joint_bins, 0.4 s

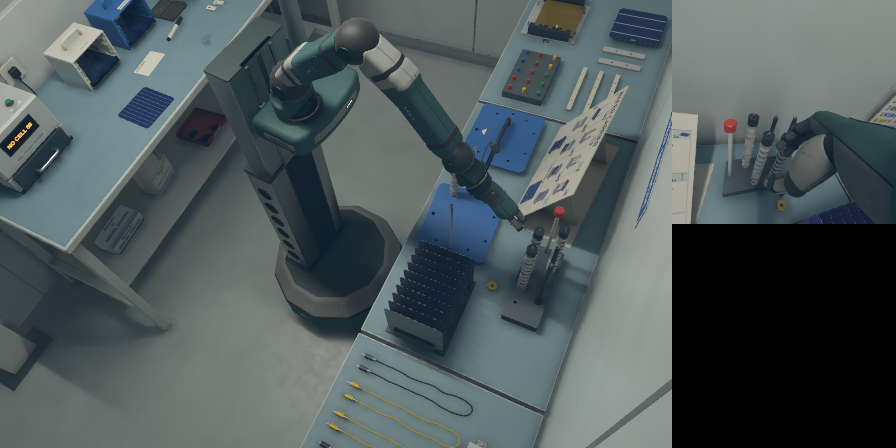R joints 0 42 100 -4 35, 708 29 288, 18 35 -92, 89 -46 0, 39, tips 15 20 125, 24 74 126, 6 73 125. Torso joints 814. Base. Camera 945 -739 1564, -41 34 -85, 80 57 -16

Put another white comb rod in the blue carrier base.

139 158 68 158 132 103 128 128 128 128 128 128 128 128 128 128 128 128 128
